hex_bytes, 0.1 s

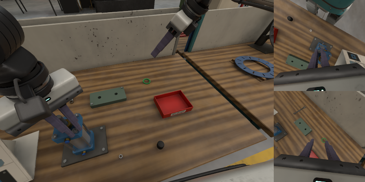R 89 238 446, -42 87 27, 55 0 84, 50. L -178 307 132, 0 100 0, -62 0 -79, 12. Base. Camera 498, 0 74 67, 100 0 0

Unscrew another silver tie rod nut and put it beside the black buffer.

8008008008008008009B98008008007FF803585FFF800800800
